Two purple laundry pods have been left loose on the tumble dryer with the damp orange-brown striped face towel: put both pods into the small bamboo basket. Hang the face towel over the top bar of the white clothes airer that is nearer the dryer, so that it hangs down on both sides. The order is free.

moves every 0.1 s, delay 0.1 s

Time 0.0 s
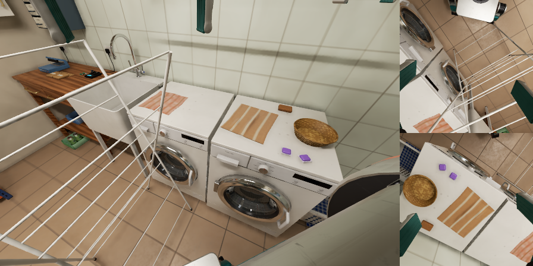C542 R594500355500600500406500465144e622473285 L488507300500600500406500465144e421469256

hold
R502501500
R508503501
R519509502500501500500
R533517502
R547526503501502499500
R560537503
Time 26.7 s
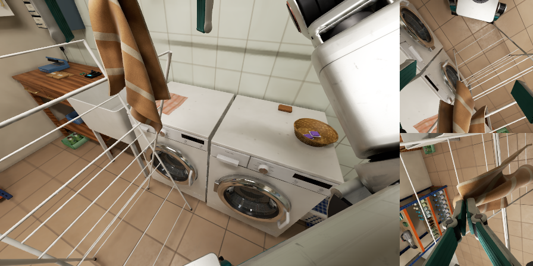C542 R462490348448582523575557466003e556497332 L488506300500600500406500465144e422469255

R446526526
R450532524500501498500
R454537522500500497500
R460543519499500496500
R466548517499500496500
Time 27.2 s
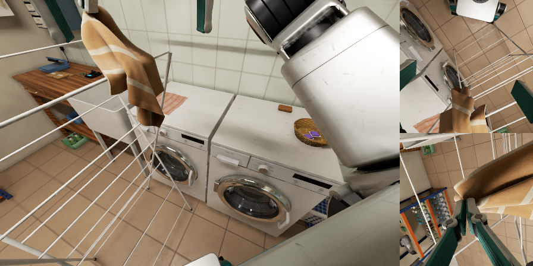C542 R442501358450584522576554465003e538501328 L488506300500600500406500465144e422469255

R472552514498500496500
R477554511498500495500
R483553508497500495500
R489551505498501495500
R495550503498501495500
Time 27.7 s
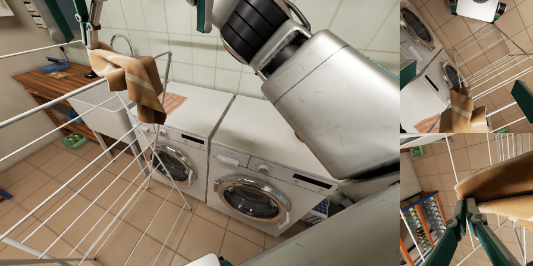C542 R432523362456588519580548463003e528510327 L488506300500600500406500465144e422469255

R499549500498500495500
R502545499497500495500
R503540499497500495500
R502528499498500496500
R501516499
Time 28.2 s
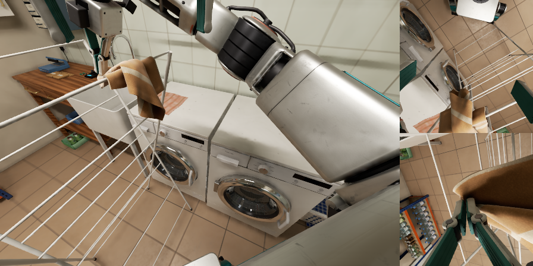C542 R432538362462591517582542462003e528518331 L488506300500600500406500465144e421469255

hold
hold
R500501500
hold
R500500500500500500525
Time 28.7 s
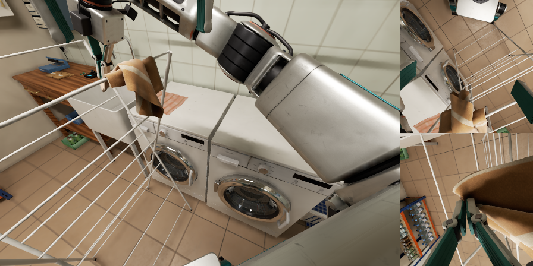C542 R432541362463591517583541462003e528520331 L488506300500600500406500465144e421469256

R500501500
R500502500500500500540
R500502500500500500539
R500502500
R500502500
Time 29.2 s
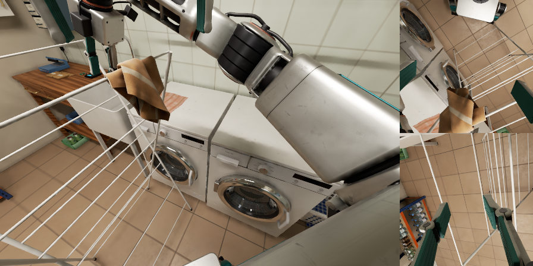C542 R432542362463591517583541462056e529520331 L488506300500600500406500465144e421469255

R500500500
R502488499500500501500
R504472499501500502500
R507452497502500504500
R510438495503500506503
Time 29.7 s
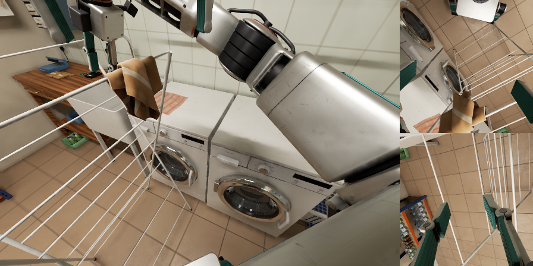C542 R433537362462591517583542462056e529519331 L488507300500600500406500465144e422469255

R515430492503500507503
R521429490503500507521
R530432487503500507500
R537436483503500507525
R545442479503500507500
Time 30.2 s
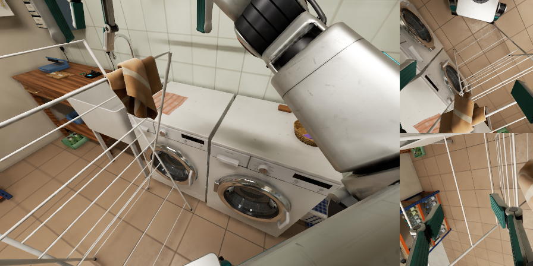C542 R440512359454586521578551464082e535506329 L488507300500600500406500465144e422469256

R551448477503500506536
R556456474502500504500
R559464473501500503533
R554474475
R546482479
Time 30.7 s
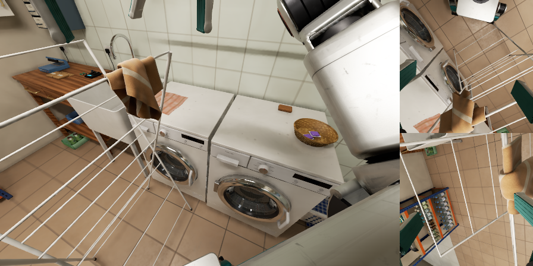C542 R462492349447581525574558466144e557498332 L488506300500600500406500465144e421469256

R530490486
hold
hold
hold
hold
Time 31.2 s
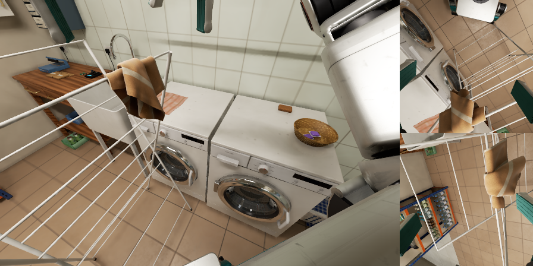C542 R469490345448582524574558466144e563496332 L488506300500600500406500465144e422469255

hold
hold
R500500500
hold
hold
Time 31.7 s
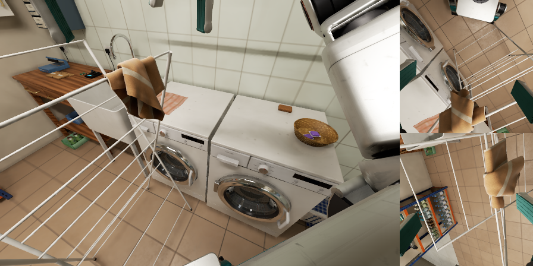C542 R470490345448582524574557466144e563496332 L488506300500600500406500465144e422469255

hold
hold
hold
hold
hold
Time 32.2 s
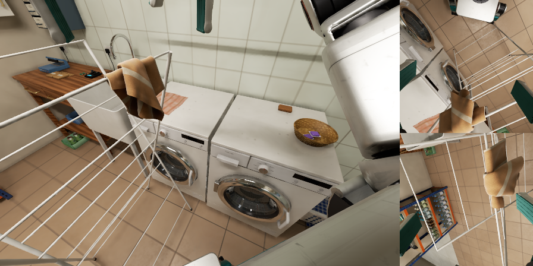C542 R470490345448582524574557466144e563496332 L488506300500600500406500465144e422469255

done
